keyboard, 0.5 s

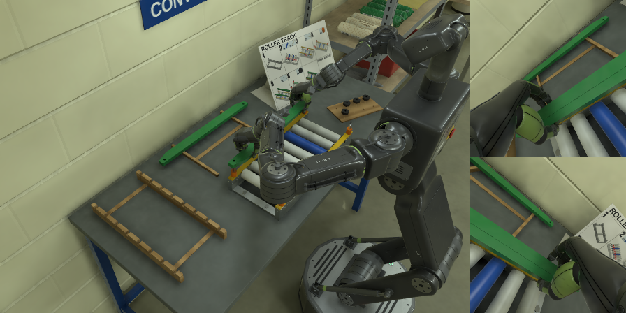R 263 1016 1330, 0 100 0, -77 0 63, 20, tips 15 24 124, 15 72 125, 6 45 63, -10 43 56, -22 42 51. L 49 1015 1069, 0 100 0, 77 0 -64, 34, tips 15 -21 124, 23 -70 126, 6 -70 125, -10 -43 56, -22 -42 51. Base. Camera 1156, 0 70 72, 100 0 0

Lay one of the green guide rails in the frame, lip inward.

R> d1 f11 s1 x15 L> a1 f11 x15
